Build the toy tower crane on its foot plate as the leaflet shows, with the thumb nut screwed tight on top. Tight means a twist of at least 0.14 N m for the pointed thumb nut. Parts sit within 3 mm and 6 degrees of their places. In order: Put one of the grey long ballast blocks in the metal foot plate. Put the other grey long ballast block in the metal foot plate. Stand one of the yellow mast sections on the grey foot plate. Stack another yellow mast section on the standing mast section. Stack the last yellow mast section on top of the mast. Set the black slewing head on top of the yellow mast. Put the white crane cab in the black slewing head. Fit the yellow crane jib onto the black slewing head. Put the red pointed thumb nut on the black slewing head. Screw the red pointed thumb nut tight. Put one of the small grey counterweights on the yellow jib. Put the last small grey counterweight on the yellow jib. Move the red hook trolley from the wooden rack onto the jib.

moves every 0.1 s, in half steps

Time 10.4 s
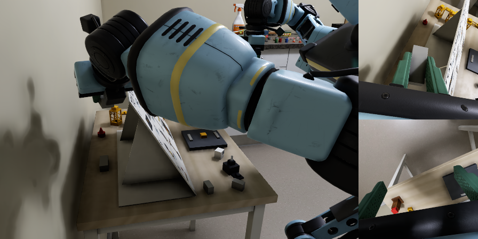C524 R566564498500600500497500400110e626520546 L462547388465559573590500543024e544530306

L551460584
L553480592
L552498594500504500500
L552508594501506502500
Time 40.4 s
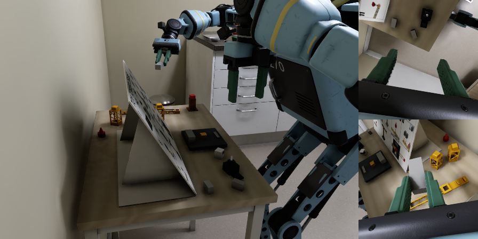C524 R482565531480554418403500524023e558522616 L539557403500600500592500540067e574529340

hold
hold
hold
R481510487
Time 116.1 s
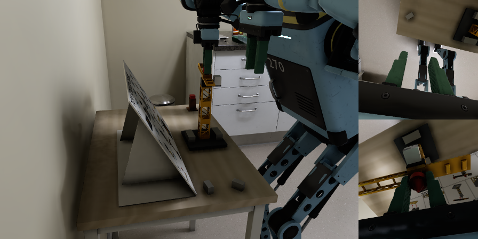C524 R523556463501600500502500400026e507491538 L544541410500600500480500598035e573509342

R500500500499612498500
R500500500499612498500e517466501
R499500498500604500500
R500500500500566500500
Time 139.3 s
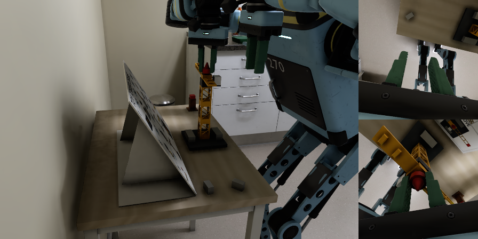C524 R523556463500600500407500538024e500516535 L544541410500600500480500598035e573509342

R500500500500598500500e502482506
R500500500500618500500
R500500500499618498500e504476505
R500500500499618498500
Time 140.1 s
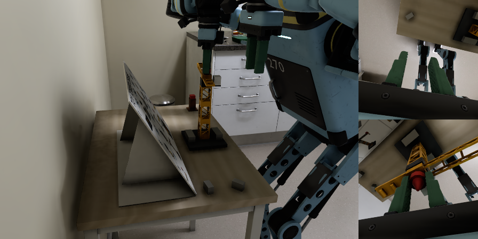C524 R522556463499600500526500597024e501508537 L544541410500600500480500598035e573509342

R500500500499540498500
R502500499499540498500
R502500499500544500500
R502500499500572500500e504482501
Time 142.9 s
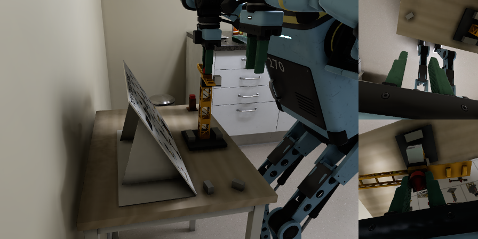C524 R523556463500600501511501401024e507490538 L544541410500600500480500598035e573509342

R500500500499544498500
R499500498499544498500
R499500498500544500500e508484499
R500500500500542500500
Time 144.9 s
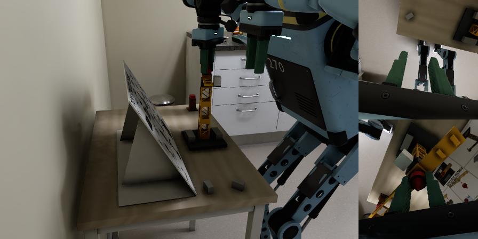C524 R522556463501600501442501419024e510485537 L544541410500600500480500598035e573509342

R500500500500488500500
R500500500500476500500
R500500500498472501500
R500500500498474501500
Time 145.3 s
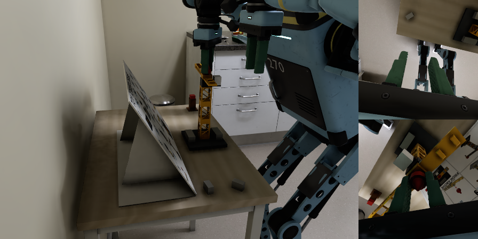C524 R522556463500600500456500410024e509486538 L544541410500600500480500598035e573509342

R500500500500482500500
hold
hold
R500500500500500500512 L490522495500516500500
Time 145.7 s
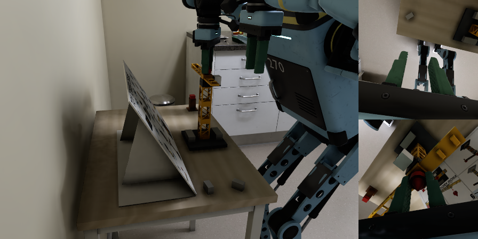C524 R522556463500600501461501408024e509487538 L543541410500600500481500598035e573509342

L479548488500532500503
L468574479499548498500
R499496498 L462588475500558500500
R500476500 L460594473502564499500
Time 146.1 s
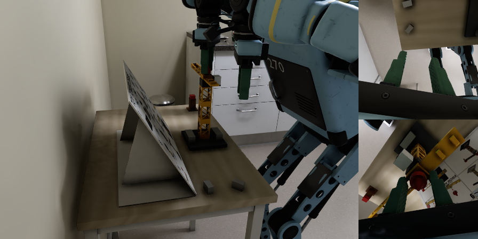C524 R522555463500600501461501408036e509487538 L536558405500600500518500598038e573519340

R501452502e513476508 L458596474500566500500e508550493
R496430512e520468521 L456596475500566500500e505544496
R490420527e520470535 L456596475500566500500e504544499
R479442557e514488563 L458594474500566500500e503542501
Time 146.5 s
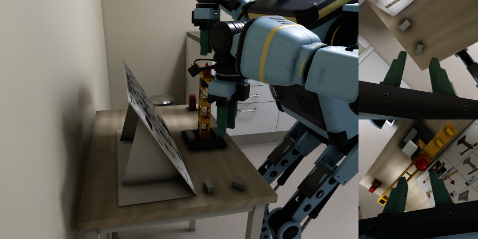C524 R522542466500600500461501408036e512482542 L528576401501600500558500582038e574530340

R471470583e502518588 L458596474501566502500e501538504
R469486599e496542598 L459598478501564502500
R474484599500500500500e511532597 L464594480500562500500
R488476599 L479580486500550500500
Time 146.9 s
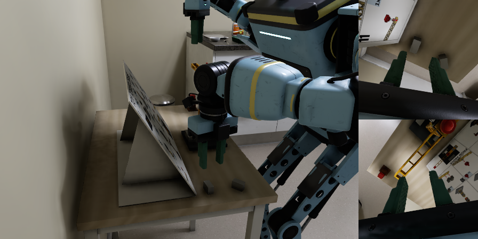C524 R515536488501600500461500408036e514487562 L519599395501600499591500541038e574538341

R506466595 L492558494501532502500
R519466591 L497532499501516502500
R527472582
R519502551
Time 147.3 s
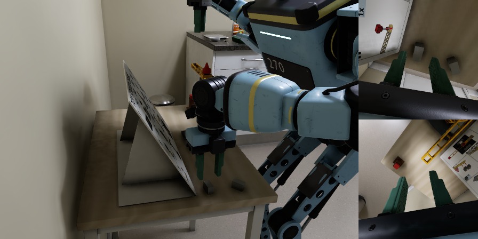C524 R519530506500600499460499408036e522490581 L518605395500600499595500531038e573541341

R508530518500498500500 L500500500
R501530502
hold
hold
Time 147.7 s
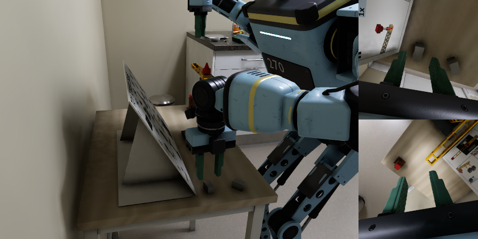C524 R520534507500600499461500408036e522493583 L518605395500600499595500531038e573541341

hold
L502520499502496499500
L502540499502492499490
L501544497
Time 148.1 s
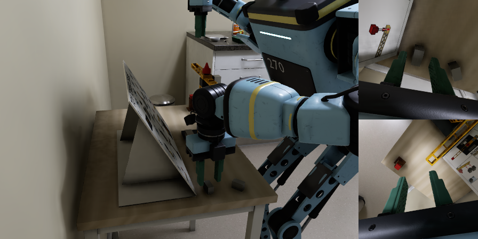C524 R520534507500600500461500408036e522493583 L518609395500600500594500534038e574543342

L500534500500498500500
L500518500
hold
L500500500
L500500500500500500472
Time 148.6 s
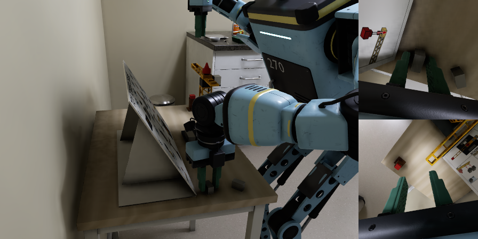C524 R520534507500600500461500408036e522493583 L518614395500600500594500535028e574545342

hold
hold
hold
hold
hold
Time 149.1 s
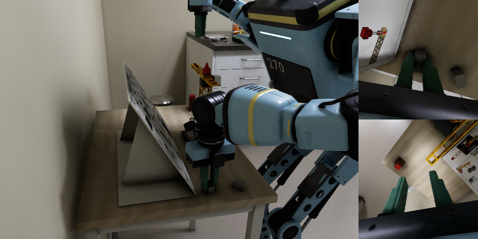C524 R520534507500600500461500408036e522493583 L518614395500600500594500535015e574545342

L500476500500506500500
L500448500500516500500
L499420503500532500500
L498404507500548500500e494452494
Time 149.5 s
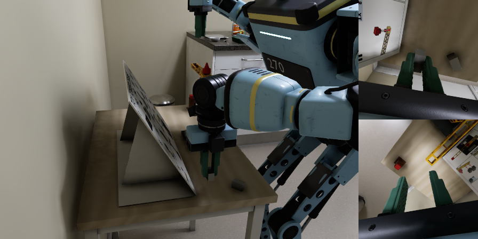C524 R520534507500600500461500408036e522493583 L518601395500600500598500518015e574541341

L493398517500554500500e484450501
L490400528501556497500e470456512
L485402539501556497500e460458519
L483406545500556500500
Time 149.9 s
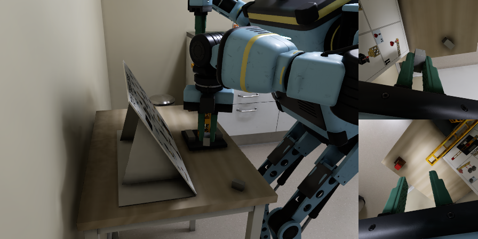C524 R520535507500600500461500408036e522493583 L517582401500600500598500481015e568531343

L486410555500556500500
L493418563500554500500
L499426574500556500500
L505432580500556500500
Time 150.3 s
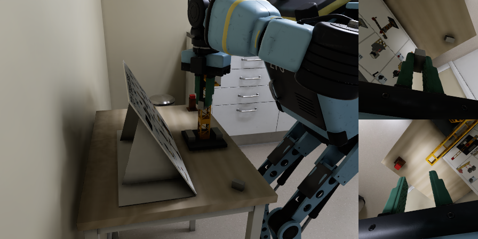C524 R520534507500600500461500408036e522493583 L515564414500600500582500443015e558523351

L512442587502556499500e452452552
L517450591502554499500e457442554
L522454592500554500500e455454561
Re504494501 L524460593500556500500e455468567
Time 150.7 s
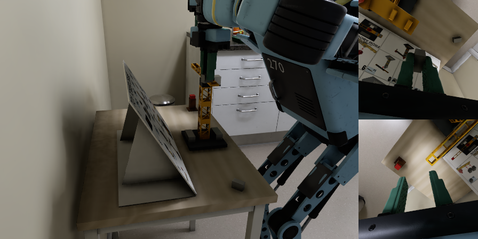C524 R520535507500600500461500408036e522493583 L520551436500600500547500412015e548512363

L525466595501554497500e462458569
L523476589502546499500e470452569
L515510558500528500500
L507534523
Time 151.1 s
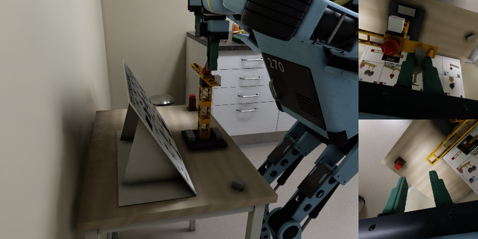C524 R520534507500600500461500408036e523492583 L524550452500600499520499402015e541505376

L501532502
hold
L500500500
hold
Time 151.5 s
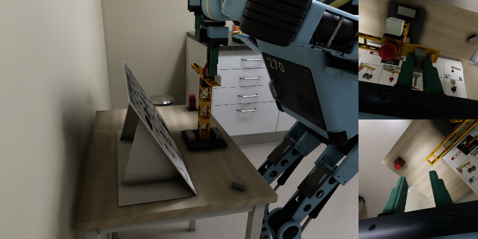C524 R520534507500600500461500408036e523492583 L524552451500600500521500402015e540508376

hold
hold
L499502498500502500500
L499504496500504500500
L498506494500504500500
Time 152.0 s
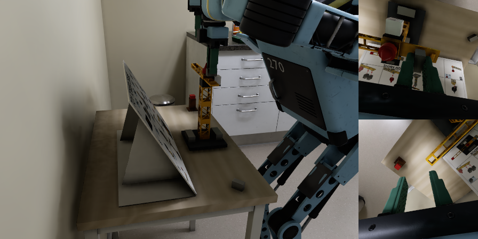C524 R520534507500600500461500408036e523492584 L524553451500600500519500402015e540508376

L499508496
L499510498
L500510500
L500508500
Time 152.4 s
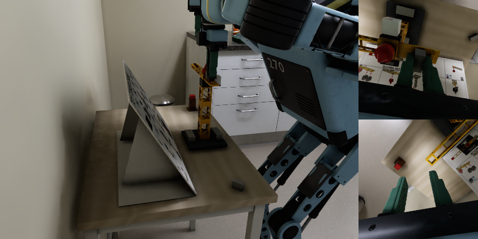C524 R520534507500600500461500408036e523492584 L524555451500600500518500402015e540509375

L500508500
L500510500
L500510500
L500508500
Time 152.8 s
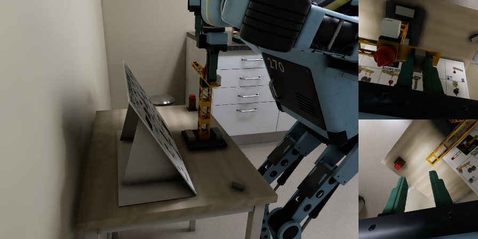C524 R520534507500600500461500408036e523492584 L524556451500600500518500402015e540510375

hold
hold
hold
L500500500500500500512
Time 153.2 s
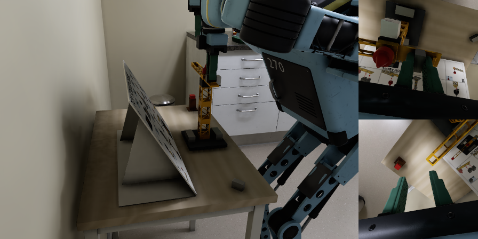C524 R520534507500600500461500408036e523492584 L524557451500600500518500402015e540511375

hold
hold
hold
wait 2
L500488500
